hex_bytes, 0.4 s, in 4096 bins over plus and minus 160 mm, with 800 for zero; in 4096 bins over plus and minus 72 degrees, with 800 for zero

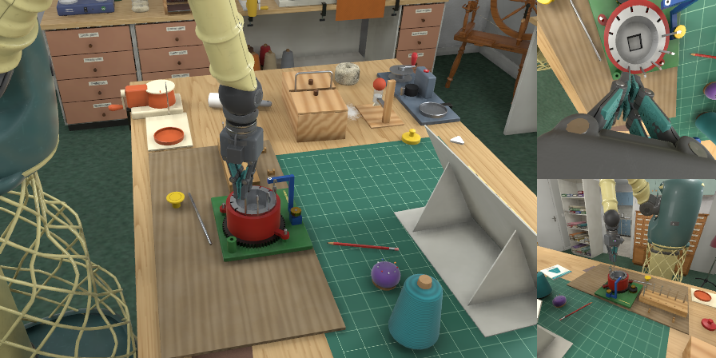R -54 719 968, 0 100 0, 96 0 -30, 2. Base. Camera 919, 0 58 81, 100 0 0

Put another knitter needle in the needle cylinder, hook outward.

805807846800800800FFF800800800
